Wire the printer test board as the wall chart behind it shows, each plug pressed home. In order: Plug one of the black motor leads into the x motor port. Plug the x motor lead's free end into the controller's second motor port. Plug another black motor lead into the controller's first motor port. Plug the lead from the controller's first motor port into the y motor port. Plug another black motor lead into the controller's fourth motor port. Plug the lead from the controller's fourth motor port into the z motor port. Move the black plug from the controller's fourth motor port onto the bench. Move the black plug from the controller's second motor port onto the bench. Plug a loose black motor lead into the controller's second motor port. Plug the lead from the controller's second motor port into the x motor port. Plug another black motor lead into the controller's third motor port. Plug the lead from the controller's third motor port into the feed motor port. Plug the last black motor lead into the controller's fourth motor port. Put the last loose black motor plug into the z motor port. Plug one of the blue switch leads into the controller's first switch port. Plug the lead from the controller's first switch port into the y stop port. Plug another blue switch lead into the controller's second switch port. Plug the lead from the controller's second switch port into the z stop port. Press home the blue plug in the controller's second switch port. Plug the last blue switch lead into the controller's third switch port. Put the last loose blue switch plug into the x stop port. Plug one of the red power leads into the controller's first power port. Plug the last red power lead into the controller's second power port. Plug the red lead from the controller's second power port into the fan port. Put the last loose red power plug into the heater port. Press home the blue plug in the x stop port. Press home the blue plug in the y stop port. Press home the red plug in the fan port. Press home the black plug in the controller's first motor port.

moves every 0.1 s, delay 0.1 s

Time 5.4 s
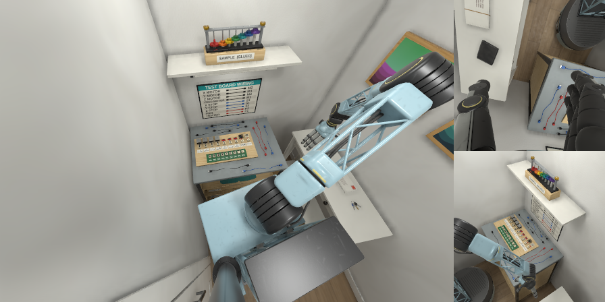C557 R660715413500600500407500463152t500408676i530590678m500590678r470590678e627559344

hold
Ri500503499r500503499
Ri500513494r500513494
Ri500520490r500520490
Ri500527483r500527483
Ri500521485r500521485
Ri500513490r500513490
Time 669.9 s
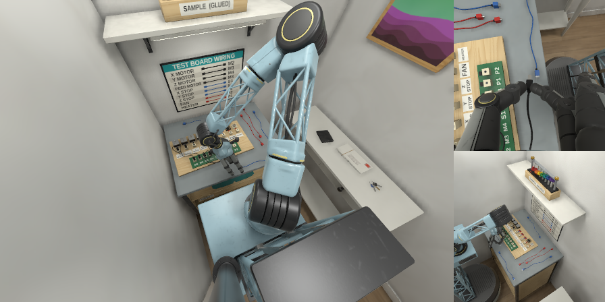C557 R513691370542590510519501402006t500482676i530603673m500511676r470595676e560538373

R525486522497497511500m500487494e521456446
R523489526497495511500t500510497m500484493e516464451
R521490532497492510500t500511496m500482492e512472460
R514492541497489509500t500513495m500480490e512486475
R507493548497487508500t500515494m500478489
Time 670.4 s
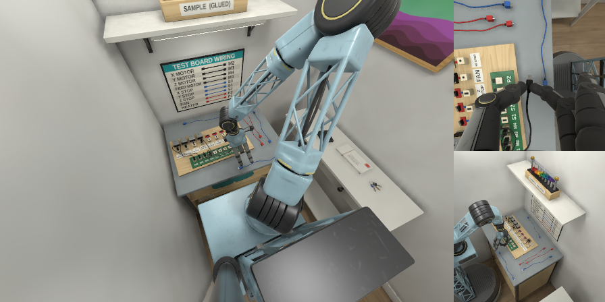C557 R524686381526596507527500404005t500483676i530603673m500511676r470595676e567523354

R501496549497486508500t500515493m500477488
R497498546497486507500
R489499540499485505500
R482500535500485503500
R478500531500485501500
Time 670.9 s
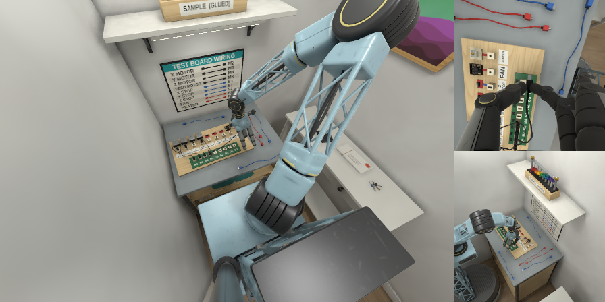C557 R522683407511599507552500415004t500483675i530603674m500511676r470595676e579531358

R478500530500485501500
R478500529501484501500
R480500527501484500500
R482500525501486500500
R484500522501488500500
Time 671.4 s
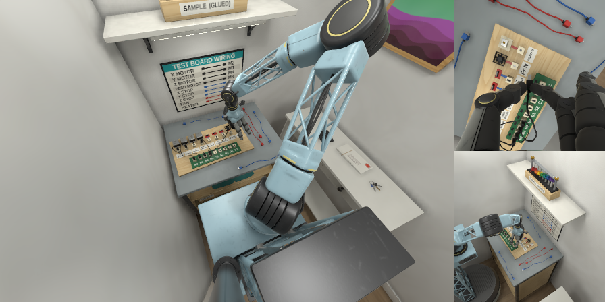C557 R511683422509599509574500433004t500483675i530603674m500511676r470595676e579540368

R488500516501491500500
R492499510501494500500
R496499505
Rt500513495m500479490r500499500
R500500500t500508497i500504497m500486494
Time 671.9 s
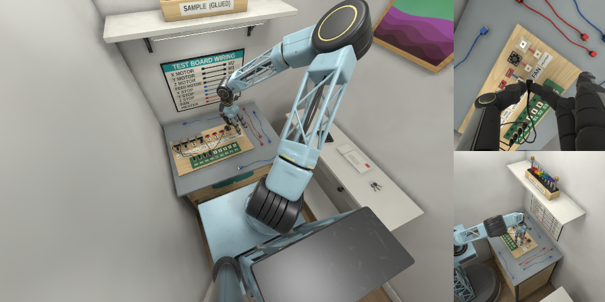C557 R506683428507599511581500442004t500483675i530603674m500511676r470595676e578543372

Rt500505499m500490496
Rt500505498i500505497
Rt500506498
hold
hold
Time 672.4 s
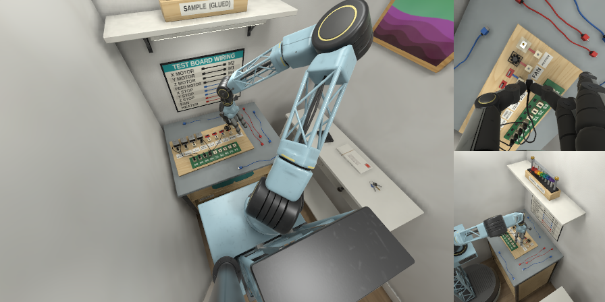C557 R506683428507599511581500441006t500482676i530606672m500511677r470594676e578543371

hold
hold
hold
hold
hold
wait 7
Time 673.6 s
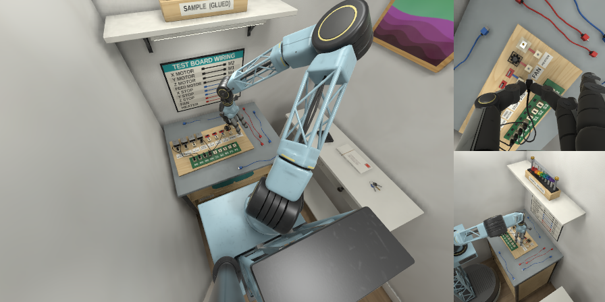C557 R506683428507599511581500441006t500482676i530607671m500511677r470594676e578543371

hold
hold
hold
hold
hold
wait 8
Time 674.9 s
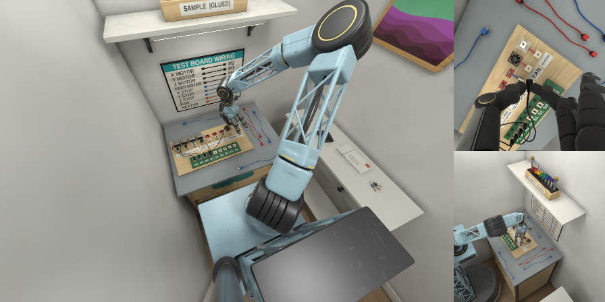C557 R506683428507599511581500441006t500482676i530607671m500511677r470594676e578543371

hold
hold
hold
hold
hold
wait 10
